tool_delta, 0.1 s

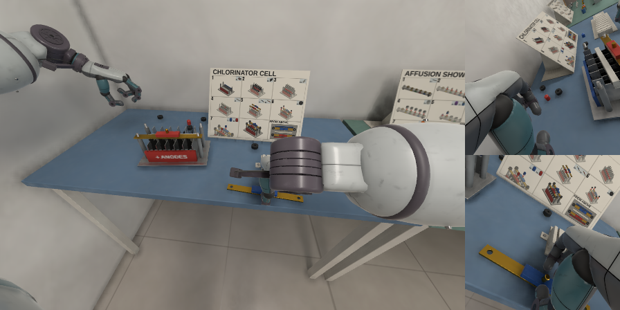R 103 403 299, 0 100 0, 20 0 98, 16, tips 24 33 133, 25 84 135, 8 54 93. L -436 260 638, 13 99 6, -91 14 -39, 18, tips 25 -32 134, 25 -85 135, 9 -55 92. Camera 416, 0 65 76, 100 0 0

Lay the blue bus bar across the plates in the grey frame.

R500500504t500500500i500500500m501500500 L500500500500500500501t500500500i500499500m500500500
